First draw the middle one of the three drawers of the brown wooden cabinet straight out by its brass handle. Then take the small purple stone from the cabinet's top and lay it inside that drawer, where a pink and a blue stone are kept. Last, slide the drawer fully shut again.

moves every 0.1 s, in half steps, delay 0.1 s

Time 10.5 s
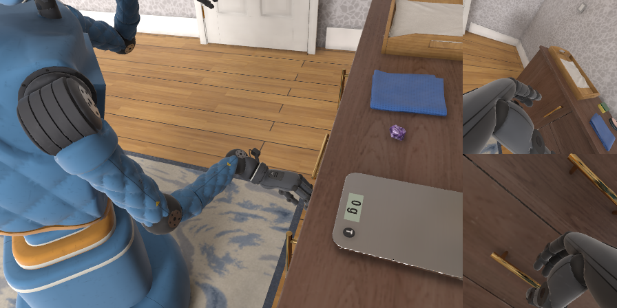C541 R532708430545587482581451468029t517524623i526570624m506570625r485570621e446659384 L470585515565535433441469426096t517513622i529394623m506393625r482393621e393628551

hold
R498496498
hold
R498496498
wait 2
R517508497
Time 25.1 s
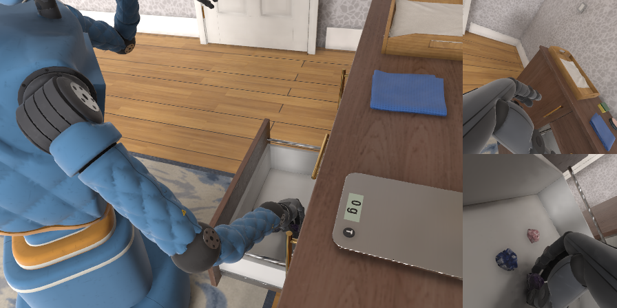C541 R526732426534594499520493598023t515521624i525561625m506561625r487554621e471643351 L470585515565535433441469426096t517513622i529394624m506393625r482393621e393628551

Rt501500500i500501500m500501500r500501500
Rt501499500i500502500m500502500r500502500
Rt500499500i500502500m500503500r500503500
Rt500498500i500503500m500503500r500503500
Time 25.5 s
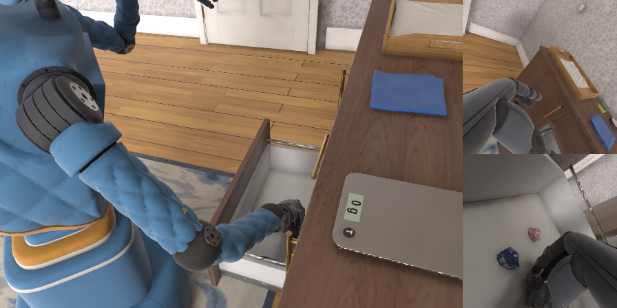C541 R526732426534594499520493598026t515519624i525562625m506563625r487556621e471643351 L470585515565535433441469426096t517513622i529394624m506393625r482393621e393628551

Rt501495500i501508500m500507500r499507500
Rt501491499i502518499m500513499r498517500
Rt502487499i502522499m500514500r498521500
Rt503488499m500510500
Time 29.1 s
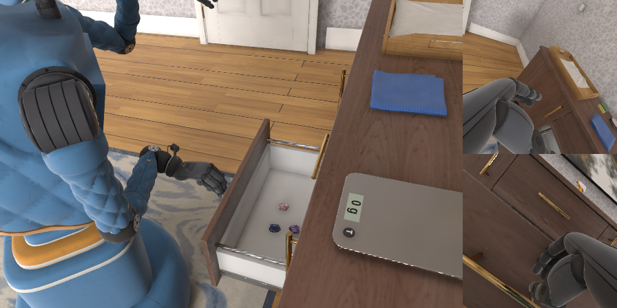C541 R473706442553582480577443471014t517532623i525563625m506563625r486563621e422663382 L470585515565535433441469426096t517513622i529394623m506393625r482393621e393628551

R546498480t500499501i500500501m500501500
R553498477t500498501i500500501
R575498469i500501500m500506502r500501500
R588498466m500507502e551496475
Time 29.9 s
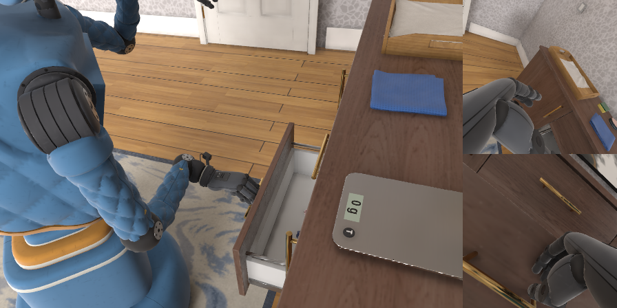C541 R502707431553583480577444471014t517530624i525563625m506558623r486563621e439661373 L470585515565535433441469426096t517513622i529394623m506393625r482393621e393628551

R596496463m500511503e548488481
R594496463m500512503e541488487
R592496462m500512503e536488492
R588496466m500512503e538486493
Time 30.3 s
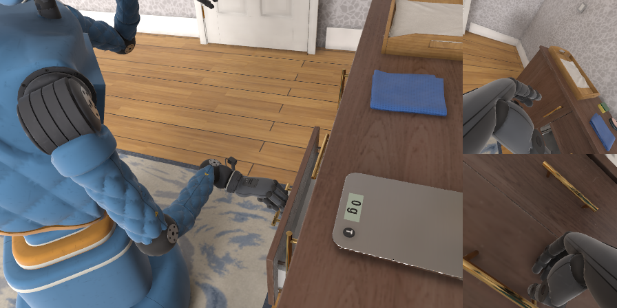C541 R521707423552583480577444470015t517530624i525563625m506560623r486564621e447659370 L470585515565535433441469426096t517513622i529394624m506393625r482393621e393628551

R575494469m500512503
R562494475
R546494482m500511503
R535494484
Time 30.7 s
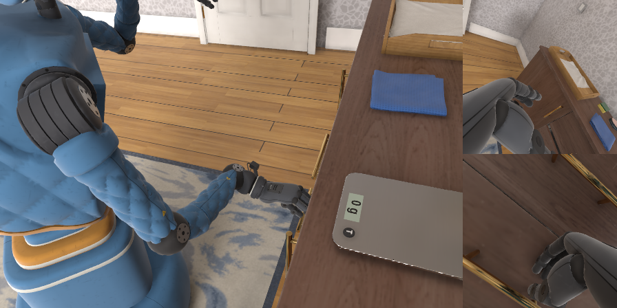C541 R535707418552583480578444470016t517530624i525563625m506562624r486564621e453657369 L470585515565535433441469426096t517513622i529394624m506393625r482393621e393628551

R531492487
R529492487
R520492492
hold
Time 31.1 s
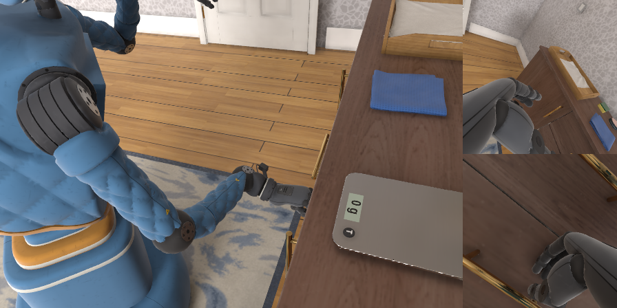C541 R540707416552583480578444470016t517530624i525563625m506563624r486564621e455656369 L470585515565535433441469426096t517513622i529394624m506393625r482393621e393628551

R507494495m500511503
hold
R505494497t500498500i500501500m500513503r500501500
R492490500m500514503
R476486508t500498500i500502500m500515503r500502500
R454482518t500495500i500505500m500515501r500505500
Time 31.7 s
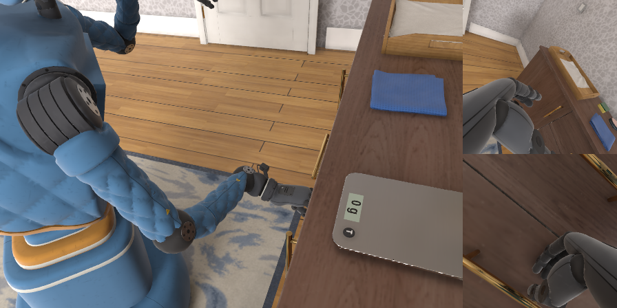C541 R539706416552583480577444470022t517529624i525564625m506570626r486564621e454657369 L470585515565535433441469426096t517513622i529394624m506393625r482393621e393628551

R432478524t500497500i500503500m500501499r500503500
R424468526t500493500i501507500m500498498r499507500e472510497
R423462528t500497500i500504500m500493498r500503500
R432460526t500492500i501508500m500501499r499508500
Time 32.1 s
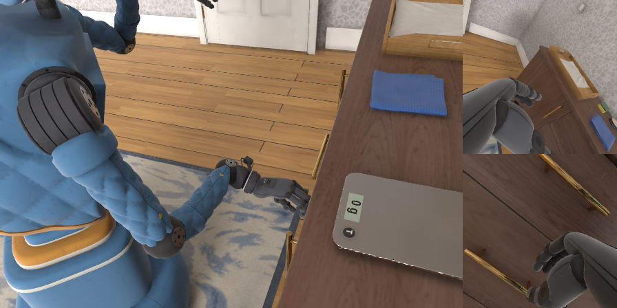C541 R524701422552583480577444471033t517524624i526570625m506576626r485570621e447659368 L470585515565535433441469426096t517513622i529394624m506393625r482393621e393628551

R443460522t500497500i500502500m500498499r500502500
R459468515t500493500i501506500m500505500r499507500
R472478509t500490500i501510500m500509500r499510500
R485490505t500485500i501515500m500515500r499514500
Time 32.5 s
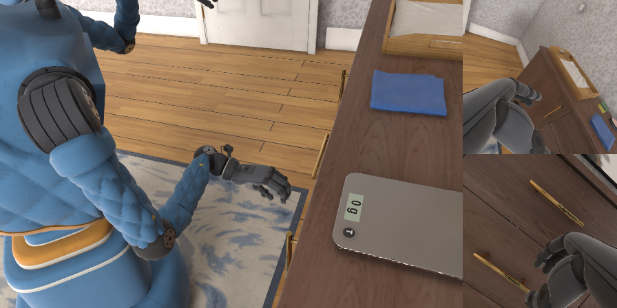C541 R513694426552583480578444471042t517517624i526576625m506577625r485577621e443660368 L470585515565535433441469426096t517513622i529394624m506393625r482393621e393628551

Rt500487500i501513500m500512500r499512500
hold
R500496498
hold
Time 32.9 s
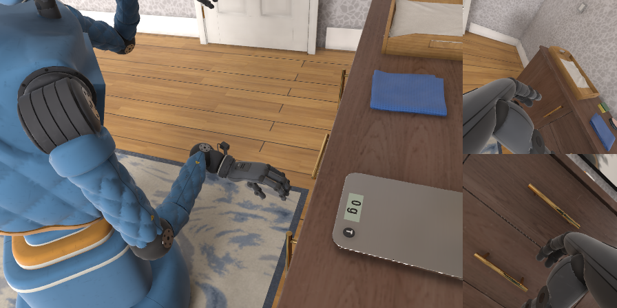C541 R512693427552583480578444471071t516503624i528591625m506590625r484590621e443660369 L470585515565535433441469426096t517513622i529394623m506393625r482393621e393628551

hold
hold
hold
hold
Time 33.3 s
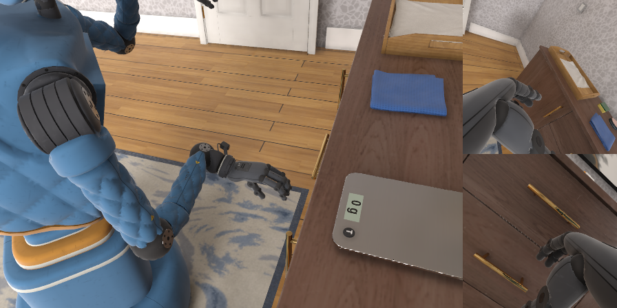C541 R512693427552583480578444471072t516502624i528591625m506590625r483591621e443660368 L470585515565535433441469426096t517513622i529394624m506393625r482393621e393628551

hold
hold
hold
hold
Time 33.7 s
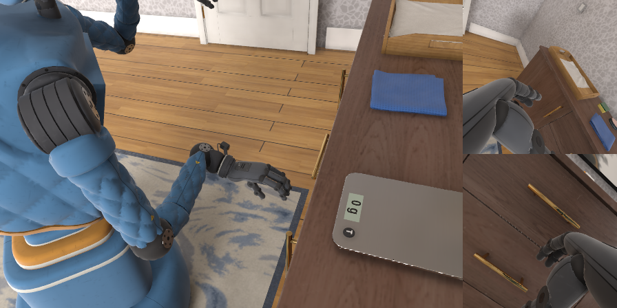C541 R512693427552583480578444471072t516502624i528591625m506590625r483591621e443660368 L470585515565535433441469426096t517513622i529394624m506393625r482393621e393628551

hold
hold
hold
hold
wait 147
done
